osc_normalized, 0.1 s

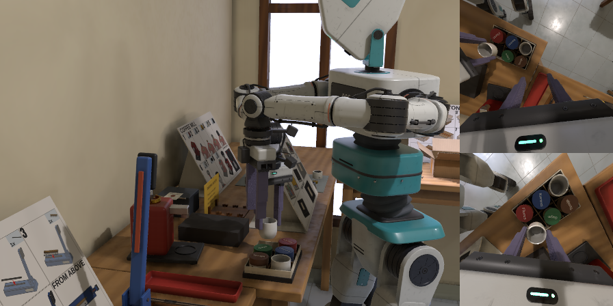R 393 32 901, 0 0 -100, 98 22 0, 51. L 491 198 1008, 0 0 -100, 0 100 0, 58. Base. Camera 935 1407 1457, -29 -93 -23, -96 30 1

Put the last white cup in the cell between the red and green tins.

[0.000, -0.001, -0.044, 0.001, 0.000, 0.014, 0.32, 0.000, 0.000, 0.000, 0.000, 0.000, 0.000, 0.10, 0.000, 0.000, 0.000]
